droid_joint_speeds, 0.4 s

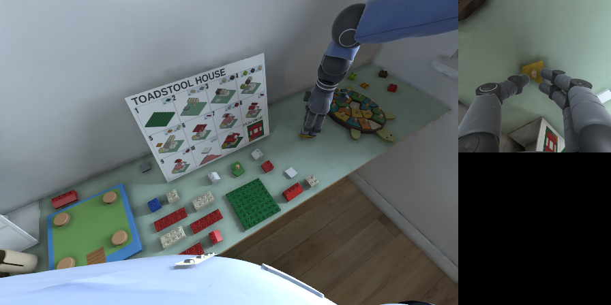R joints 115 31 -127 113 -61 11 -15, 703 -159 42, -1 0 -100, -100 -5 1, 18, tips 0 -21 177, 15 20 178, -15 19 178. Torso joints 609. Base. Camera 127 11 614, 56 13 -82, 22 -97 0

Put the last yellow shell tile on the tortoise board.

[-0.03, 0.00, -0.01, -0.01, 0.01, -0.03, 0.00, 0.88, 0.000, 0.000, 0.000, 0.000, 0.000, 0.000, 0.000, 0.000, 0.000, 0.000, 0.000, 0.000, 0.000]
